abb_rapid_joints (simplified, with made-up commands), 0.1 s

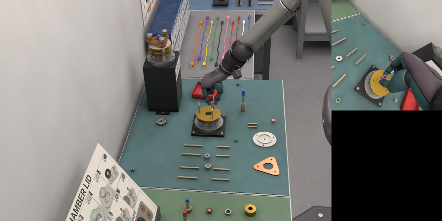R joints 10 29 1 112 75 13 -91, 553 -24 146, 0 0 -100, 98 20 0, 1, tips 15 34 124, 16 55 126, 6 45 62, -10 42 56, -22 42 51. Torso joints 755. Base. Camera 308 1378 1180, 23 -77 -60, -97 -23 -8
MoveAbsJ [10.1,29.0,1.0,112.4,74.6,12.6,-91.2], v10, fine, tool0;
g_MoveTo 1.5;
Set_thumb [15.2,33.7,124.1];
Set_index [16.0,55.5,125.7];
Set_middle [6.5,44.8,62.4];
Set_ring [-10.4,42.5,55.9];
Set_little [-21.9,41.9,50.8];
Set_torso [755.3];
Set_base [0.0,0.0,0.0];

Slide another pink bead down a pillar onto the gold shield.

MoveAbsJ [11.3,29.5,2.3,112.5,76.3,12.0,-93.4], v60, fine, tool0;
g_MoveTo 0.0;
Set_thumb [16.8,44.6,121.1];
Set_index [17.9,45.2,122.2];
Set_middle [6.5,44.8,62.2];
Set_ring [-10.6,42.8,55.6];
Set_little [-21.2,41.0,51.4];
Set_base [-0.1,0.0,0.0];
